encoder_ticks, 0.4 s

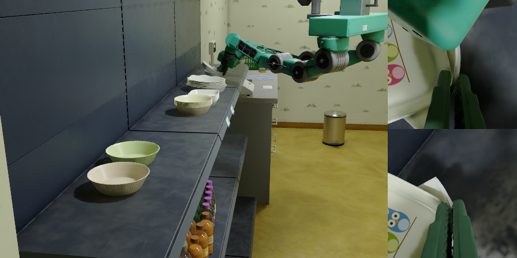R joints -13 66 12 25 158 58 12, 864 -64 1240, 80 9 -60, -9 -96 -27, 5. L joints -15 64 20 24 155 95 83, 767 20 1232, 46 -18 -87, -89 -15 -44, 8. Torso joints 421. Base. Camera -871 2259 1694, 62 -74 -28, -77 -64 -2
1904,2794,2184,2335,3842,2711,2184,5,1881,2781,2280,2322,3809,3130,2987,8,421,0,0,2048

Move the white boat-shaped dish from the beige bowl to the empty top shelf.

1903,2800,2172,2329,3836,2701,2201,0,1879,2757,2287,2339,3809,3118,3000,0,421,0,0,2048
